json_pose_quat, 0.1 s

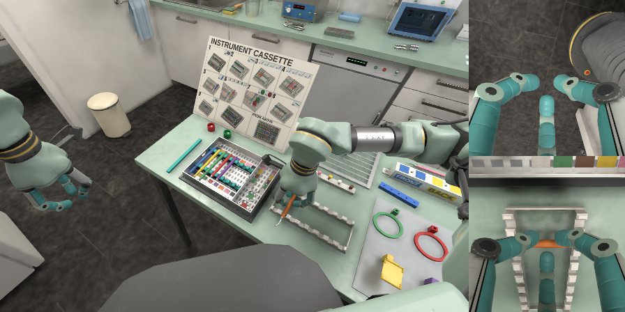R 372 -231 28, 0 0 -100, 25 -97 0, 21, tips 0 -19 147, 16 9 147, -16 9 147. L 419 290 144, 0 -1 -100, -4 -100 1, 20, tips 0 18 146, 16 -9 147, -15 -9 147. Base. Head -11 49. Camera 102 -15 565, 65 -13 -75, -20 -98 0
{"right": {"position": [0.372, -0.231, 0.028], "rotation": [0.001, 0.992, 0.126, 0.000], "gripper": 0.021, "thumb": [0.000, -0.019, 0.147], "index": [0.016, 0.009, 0.147], "middle": [-0.016, 0.009, 0.147]}, "left": {"position": [0.419, 0.290, 0.144], "rotation": [0.003, 1.000, -0.022, 0.001], "gripper": 0.020, "thumb": [0.000, 0.018, 0.146], "index": [0.016, -0.009, 0.147], "middle": [-0.015, -0.009, 0.147]}, "base": [0.000, 0.000, 0.000], "head": [-0.199, 0.848]}

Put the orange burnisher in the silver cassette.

{"right": {"position": [0.371, -0.231, 0.023], "rotation": [0.002, 0.992, 0.126, 0.001], "gripper": 0.022, "middle": [-0.016, 0.010, 0.147]}, "left": {"thumb": [0.000, 0.019, 0.147], "index": [0.015, -0.009, 0.146]}}
